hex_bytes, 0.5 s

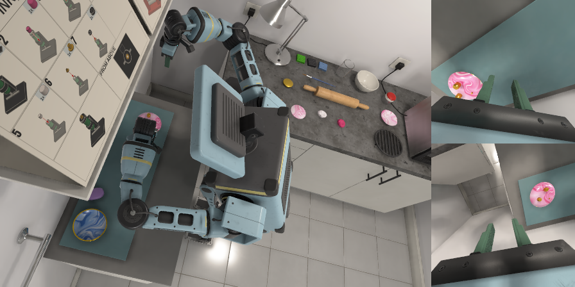R 41 995 883, 0 100 0, -26 0 -97, 38. L -43 1163 548, -9 99 14, -81 1 -59, 38. Camera 1250, 22 87 44, 97 -24 0

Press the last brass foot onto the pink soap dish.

800800800800800800A6FC4CC1E75E7DB8DA727A84
